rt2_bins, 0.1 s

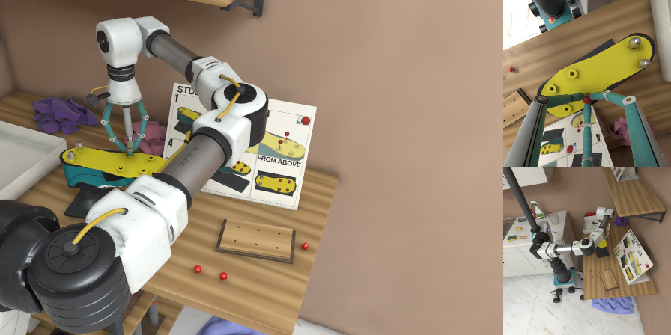R 562 47 191, 0 0 -100, 79 61 0, 14, tips 0 -12 199, 11 7 199, -12 8 199. Camera -238 -472 840, 78 19 -60, 29 -95 8

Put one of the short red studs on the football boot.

0 128 128 127 128 128 128 254 128 128 128 128 128 128 128 128 128
